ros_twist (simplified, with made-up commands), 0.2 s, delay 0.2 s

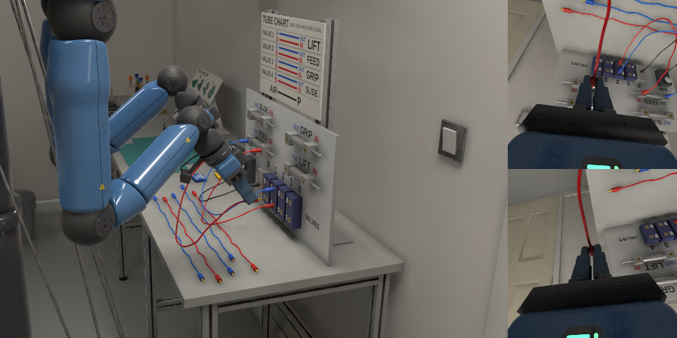R 437 -65 246, 58 0 -82, 0 100 0, 10. L 437 144 302, 57 1 -82, -1 100 0, 11. Base. Camera -2 -1279 734, 33 89 -31, 94 -34 2

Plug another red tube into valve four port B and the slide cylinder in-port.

right_twist: {linear: {x: 0.000, y: -0.002, z: 0.001}, angular: {x: 0.00, y: 0.00, z: 0.00}}
right_gripper: {position: 0.000}
left_twist: {linear: {x: 0.000, y: -0.002, z: 0.000}, angular: {x: 0.00, y: 0.00, z: 0.00}}
left_gripper: {position: 0.000}
cmd_vel: {linear: {x: -0.019, y: 0.118}, angular: {z: 0.00}}
